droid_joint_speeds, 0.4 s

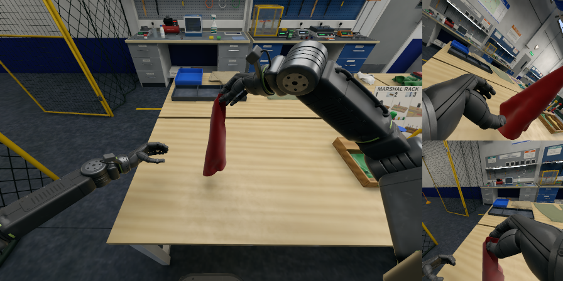R joints 76 40 -51 116 67 -71 85, 518 -28 415, 0 70 -71, 100 0 0, 0, tips 12 38 102, 17 46 105, 3 47 104, -10 42 102, -23 44 92. L joints 21 65 -42 108 150 -19 -9, 494 172 208, 0 -98 -21, -100 0 0, 44, tips 12 -11 104, 17 -67 105, 3 -67 105, -11 -68 102, -23 -69 91. Torso joints 765. Base. Head 0 45. Camera 135 1 637, 71 0 -71, 0 -100 0

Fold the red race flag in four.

[0.00, 0.00, 0.00, 0.00, 0.00, 0.00, 0.00, 1.00, 0.000, 0.000, 0.000, 0.000, 0.000, 0.000, 0.000, 0.000, 0.000, 0.000, 0.000, 0.000, 0.000, 0.000, 0.000, 0.00, 0.00, 0.00, 0.00, 0.00, 0.00, 0.00, 0.46, 0.000, 0.000, 0.000, 0.000, 0.000, 0.000, 0.000, 0.000, 0.000, 0.000, 0.000, 0.000, 0.000, 0.000, 0.000, 0.000, 0.000, 0.000, 0.000, 0.00, 0.00]
